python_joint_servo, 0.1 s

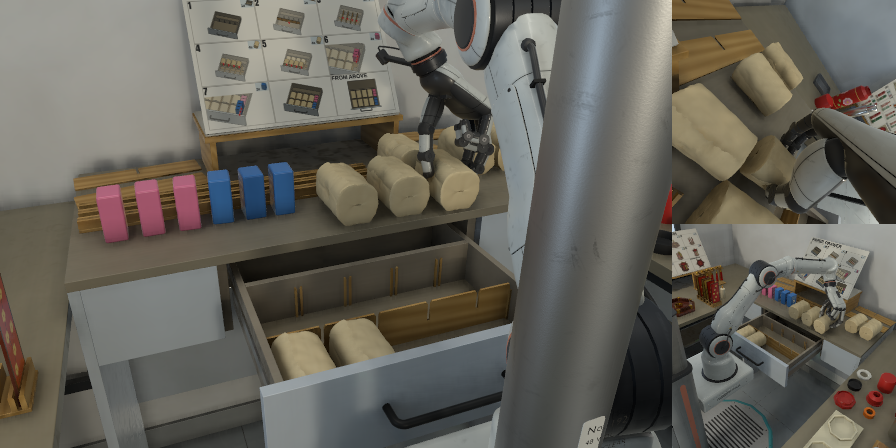R joints 11 37 64 -61 105 43, 657 -207 192, -26 20 -95, 0 -98 -21, 58, tips 21 23 177, 34 103 178, 9 104 179, -14 58 92, -31 56 83. Torso joints 390. Base. Camera -231 335 583, 85 -30 -44, -34 -94 -1
arm.servo_j([0.198, 0.645, 1.121, -1.059, 1.832, 0.745])
arm.gripper.move(0.058)
arm.move_thumb(0.021, 0.023, 0.177)
arm.move_index(0.034, 0.103, 0.178)
arm.move_middle(0.009, 0.104, 0.179)
arm.move_ring(-0.014, 0.058, 0.092)
arm.move_little(-0.031, 0.056, 0.083)
torso.move(0.390)
base.move(0.000, 0.000, 0.000)

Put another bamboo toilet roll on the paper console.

arm.servo_j([0.198, 0.644, 1.130, -1.054, 1.821, 0.755])
arm.gripper.move(0.043)
arm.move_thumb(0.021, 0.029, 0.176)
arm.move_index(0.033, 0.100, 0.178)
arm.move_middle(0.009, 0.101, 0.178)
arm.move_little(-0.030, 0.056, 0.084)
